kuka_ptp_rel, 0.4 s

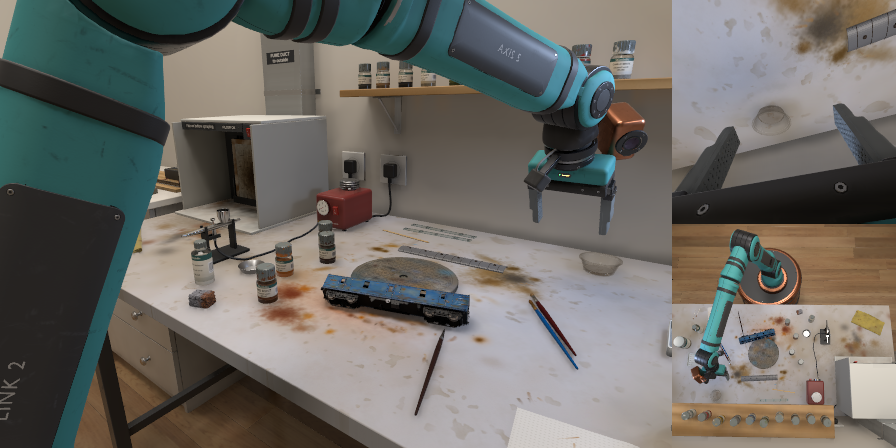R joints 64 19 87 8 51 -17, 468 -765 122, 28 -31 -91, 76 64 1, 92. Camera -163 -304 332, 95 -9 -29, -11 -99 -2

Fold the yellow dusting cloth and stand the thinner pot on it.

PTP_REL {A1 1.29, A2 5.32, A3 -3.26, A4 0.94, A5 -1.92, A6 -2.02}
